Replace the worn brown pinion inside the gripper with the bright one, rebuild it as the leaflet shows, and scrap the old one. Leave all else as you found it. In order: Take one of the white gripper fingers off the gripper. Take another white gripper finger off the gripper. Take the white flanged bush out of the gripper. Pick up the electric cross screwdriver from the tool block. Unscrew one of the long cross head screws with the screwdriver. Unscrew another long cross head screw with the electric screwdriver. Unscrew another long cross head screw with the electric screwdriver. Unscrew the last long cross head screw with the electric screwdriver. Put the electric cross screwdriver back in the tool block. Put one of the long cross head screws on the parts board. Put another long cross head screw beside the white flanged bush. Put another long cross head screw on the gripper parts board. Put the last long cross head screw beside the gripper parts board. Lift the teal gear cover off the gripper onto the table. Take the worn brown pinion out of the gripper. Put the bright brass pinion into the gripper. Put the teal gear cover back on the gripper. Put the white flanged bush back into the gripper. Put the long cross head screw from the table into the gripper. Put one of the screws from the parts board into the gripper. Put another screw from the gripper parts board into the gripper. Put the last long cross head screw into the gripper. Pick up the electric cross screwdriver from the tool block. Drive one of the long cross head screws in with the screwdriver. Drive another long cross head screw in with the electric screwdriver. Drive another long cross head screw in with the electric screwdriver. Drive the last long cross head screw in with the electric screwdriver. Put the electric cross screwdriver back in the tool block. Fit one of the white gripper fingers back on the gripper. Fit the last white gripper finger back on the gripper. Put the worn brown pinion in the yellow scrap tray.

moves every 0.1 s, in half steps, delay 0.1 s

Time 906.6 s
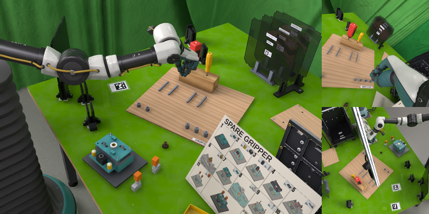C541 R526691522500600500580499560000t515544624i523548625m506548624r490542559l479541553e436654475

R446522474500480500500t501503499
R435524473500474500500i500499500
R433524469500472500500t501504498i500498499m500499499
R434526467499474502500t501505498m500498499r500500499l500501499
R433528465499474502500t501506498i499497499r500500498
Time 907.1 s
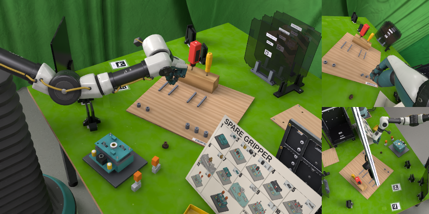C541 R513698515501600500568499574000t515544623i523547625m506548624r490542560l478540554e430666462

R433528465499474502500t501506498m500497499r500501497l500501498
R434528466499474502500t501507498
R436528466501474503500r500501498l500501498
R436530466502472501500
R434530466500472500500i499496499
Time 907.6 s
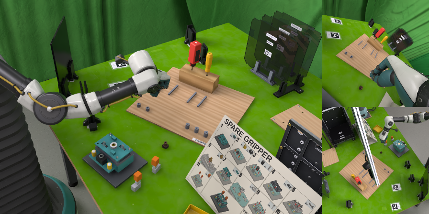C541 R497706506500600499549500587000t515546623i523547625m506548624r490543557l478541552e422673446

R434532466500474500500
R437530469499474502500
R442528474496474498500
R444526479495476496500
R448524479494476495500t501503499i499498499m500498499
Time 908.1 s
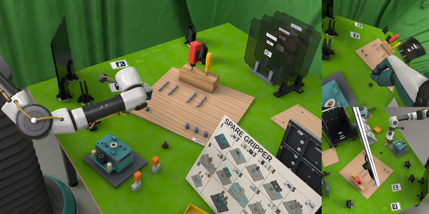C541 R482715498501600499527501596000t515546623i524547625m506548624r490543556l478542551e413673432

R452522479494476495500t500501500i499499500m500499500r500500501l501499501
R453520477494476495500r500499502l501499502
R452520479494476495500r500499503l501499503
R454522480492474494500t500499500i500501500m500501500r500499503
R456524481494474495500t501502499i500499499m500499499r500499503l500499503
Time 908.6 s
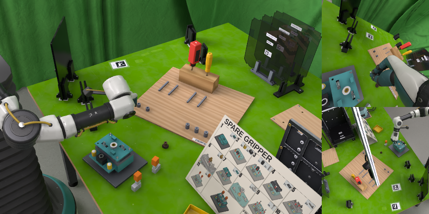C541 R470721491508600494506505600000t515545624i523548625m506548625r490542558l479541553e408671422

R454524480495476493500t501500500i500501500m500501500r500499503l500499503
R452524481495476493500t500502500m500500499
R448524479494476495500
R444528479495478497500i500499500
R441538475496480498500t500501500
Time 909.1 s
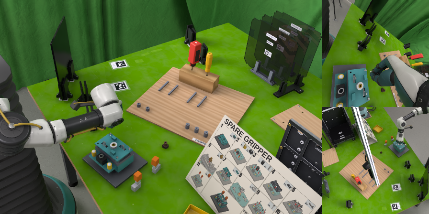C541 R458728486515598492485511598000t515545624i524549625m506549624r490541562l478540556e403666414

R445540475500484500500t500500499
R457530479500488500500i499499499
R470518488500492500500r500500501
Rt500501500
Rt501503500i500499500m500499500r500500499l501500499
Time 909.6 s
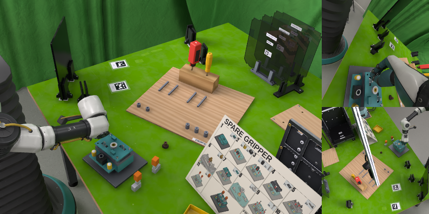C541 R447736480518598493472512595000t515545623i523549625m507549624r490541562l478540556e398662408

Rt501504499i500498499m499498499r500500497l500501498
Rt501505498i499497499l500501498
Rt500500499i500499500m500499500r500501498
Rt500501500
hold
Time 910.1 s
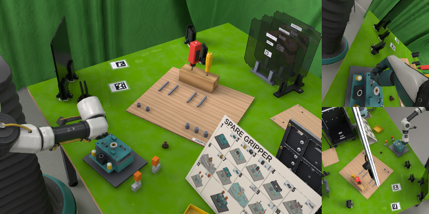C541 R446737480517598493472512595000t515546623i524549625m506549624r490541560l478541554e398662408

R501498503t500501500r500500501
Rt500499500l501499501
R501498503i499500500r500499502l501499502
Rr500499502
Rt500501500i499499500
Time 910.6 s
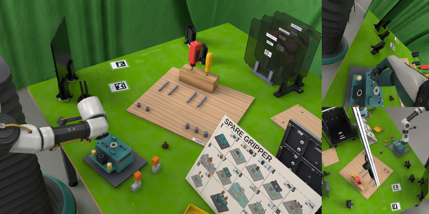C541 R447737480517598493472512595000t515544624i524549625m506549625r490541561l479540555e398662408

Rt500502499
Ri500498499
Rt501500500i500500499
R499496502498502499500t501501500
R499496502495506496500
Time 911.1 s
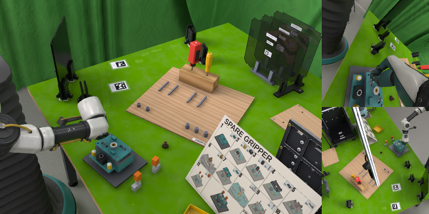C541 R447737480517598493472512595000t515544624i523547625m506549625r490541562l479540556e398662408

R499498502494510495500
R499498502493512492500t501503499
R499498502491512491500i500501500
R496496503491512491500t501504499
R497496505491514491500t501502500
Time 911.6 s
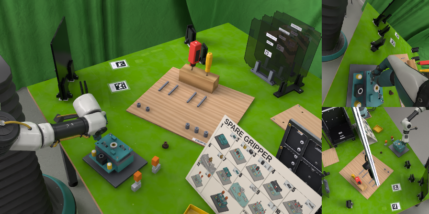C541 R447737479522597486480519596000t515544624i523547625m506549625r490541562l479540556e399659407

R496496505491514491500t501501500i501502501
R497496505491512491500m500501500r500500501l500500501
R498498504491512491500t501500500
R498498504491512491500r500500501l500500501
R499498502491514491500t500501500m500499500
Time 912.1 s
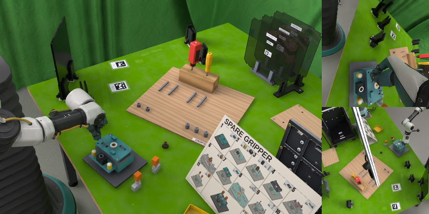C541 R446737479527593475493527596000t515544624i524549625m506550625r490541563l479540557e400657407

R499500502491514491500t500502499i500499499
R498502504491512491500m500499499
R497502505491512491500
R497502505491512491500t501502499m500499499r500500499l500500499
R497504505491514491500t501504498i499498499m500498499r500501498l500500498
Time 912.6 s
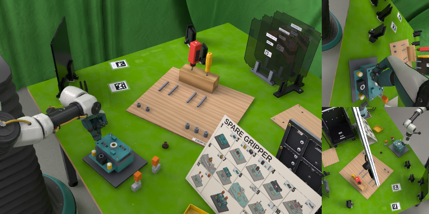C541 R447737479531588465507535594000t515545623i524549625m506549625r490541563l479540557e399661408

R498504504491514491500t501505498m499497499r500500497
R500502504493510492500t500501500i499499500m499499500r500500497l500500498
R500500504495506496500r500500498l500501498
R498498504497504496500l500501499
R499498502
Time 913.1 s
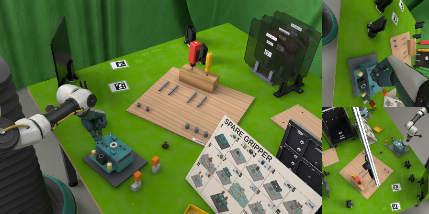C541 R447738479533584457518539590000t515545623i523549625m506549625r490541560l479540555e396668411

Rr500500501
R499498502l500500501
hold
R497498501
R496502500
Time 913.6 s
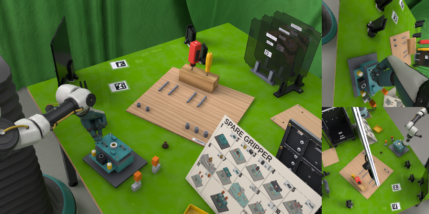C541 R446738479533583456520539590000t515545623i523549625m506549625r490541561l478540555e396668411

R496506498
R496508498
R498506499
hold
hold
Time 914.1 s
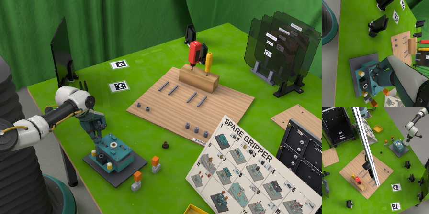C541 R446740479533583456520540590000t515545623i523549625m506549625r490541561l478540555e395669410

R498498504
hold
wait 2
R499498502
R502500501
hold
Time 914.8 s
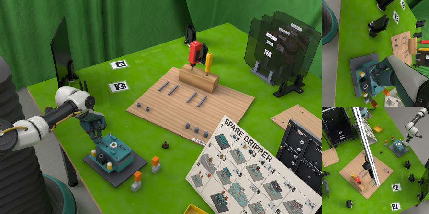C541 R446740479533583456520539590000t515545623i523549625m506549625r490541561l478540555e395669411

R504502502
R501502503
R501504503
R499504502
R501504503
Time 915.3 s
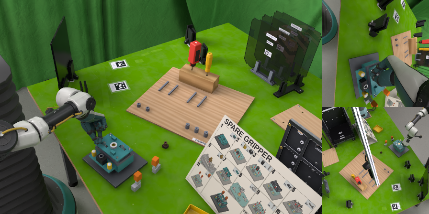C541 R446741479533584456520539590000t515545623i523549625m506549625r490541561l478540555e394670411

R499504502
R499504502
R498502504
hold
hold
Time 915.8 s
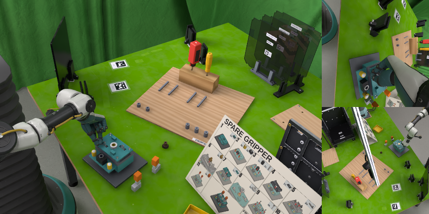C541 R446743479533583456520540590000t515545623i523549625m506549625r490541561l478540555e393672412

hold
R499498502501500503500
R499498502505498509500
R502498501507496512500
R504496502507496512500
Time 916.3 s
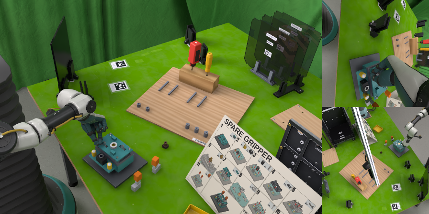C541 R446743479531585457518539590000t515545623i523549625m506549625r490541561l478540555e394671412

R502496501508496511500
R502498501508496511500
R502498501509496513500
R502498501509496513500
R502498501507498512500
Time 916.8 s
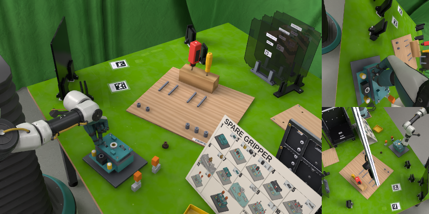C541 R447743479523591465511534594000t515545623i523549625m506549625r490541561l478540555e396669411

R500498500507498512500
R499498502510496512500
R499498502510496512500
R499498502507496512500
R499498502507496512500t501502499
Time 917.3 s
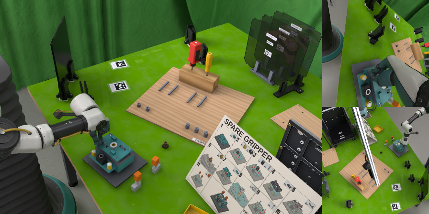C541 R446743479514595472505527596000t515545623i523549625m506549625r490541561l478540555e396668411

R500498500507496512500t501503499i500498499m500499499
R500498500507498512500t501502499r500500499l501500499
R501496503506498510500t501501500
R501496503505498504500i499499500
hold
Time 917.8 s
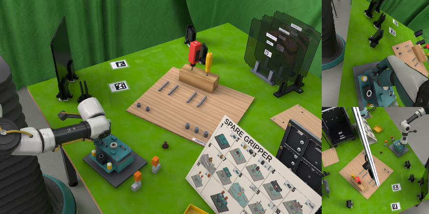C541 R446744479504598479499521598000t515545623i524549625m506549624r490541560l479540554e396670412

R499498502t501503499i499498499
hold
Rt501504499m500498500r499501499
Rt501505498i499497499m500498499l500500499
Rt501500500i500501500m501502500r499500500l501500500
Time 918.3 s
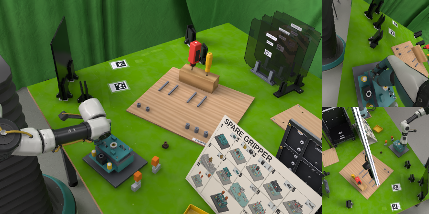C541 R447744479504598480499520598000t515546623i523549625m506549624r490541560l479540554e396670412

Rt500489501i501511502m501511501r500500502l500500502
Rt500481501i501516501m501518501r501497504l501498503
Rt500482501i501514500m500516501r501497504l500499505
Ri500513499m500513500r500499503
Ri500511499m500505500r500500502l500500502
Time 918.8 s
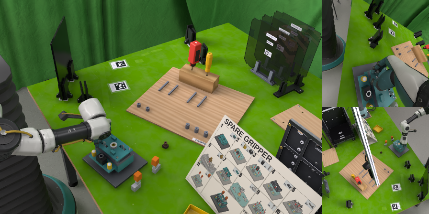C541 R446743479504598480499520598017t515531624i524561625m507564625r490539563l479539557e396670412

Ri499509500m500501500r500501501l500500501
Rm500498500r500501501
Rr500501501
hold
Ri501502501
hold
Ri501501501
Ri501501501
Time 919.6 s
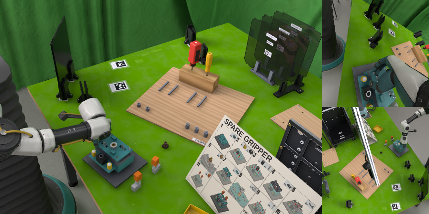C541 R447743479504598480499520598027t515526624i524569625m507567625r490540566l479539559e396670412

Ri501500501
Ri501500501
hold
R498500499
R498496499i500501501
R497490501i500500501
R499482502
R503472504i500499499
R506466505i500499499
